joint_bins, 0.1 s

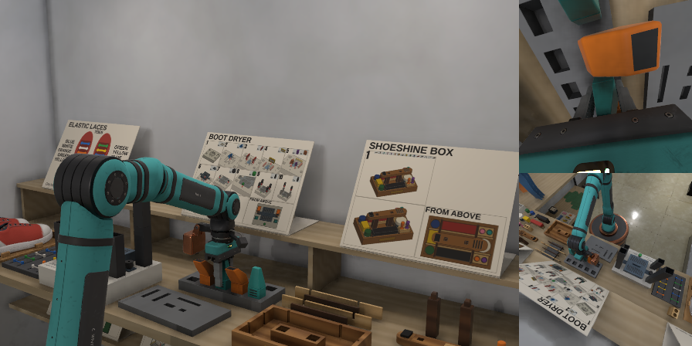R joints 10 8 104 0 68 -81, 708 -116 834, 0 0 -100, -95 33 0, 36. Camera -790 -626 1461, 95 25 -19, 26 -97 0

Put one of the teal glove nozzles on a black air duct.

128 128 128 128 128 128 0
